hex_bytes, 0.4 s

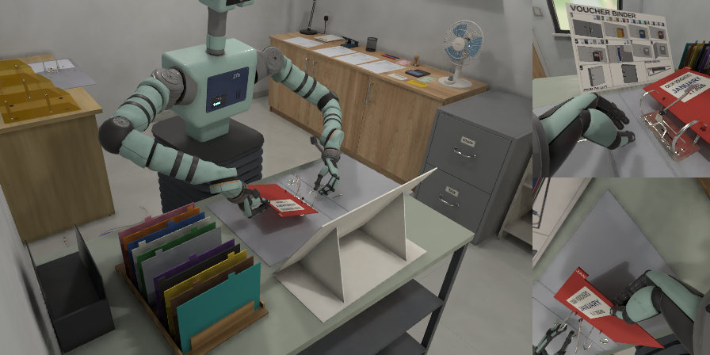R 22 718 999, 75 24 61, -24 97 -9, 0, tips 12 33 104, 18 41 105, 2 44 105. L 202 763 1156, -57 70 -42, -59 0 81, 13, tips 13 -26 105, 18 -52 105, 4 -53 105. Base. Camera 1601, 2 53 85, 100 -3 0

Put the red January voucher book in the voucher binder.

80781D800800800800FFF800800800800800800800800800800800800800800800D3C800800800800800800800800800800800800
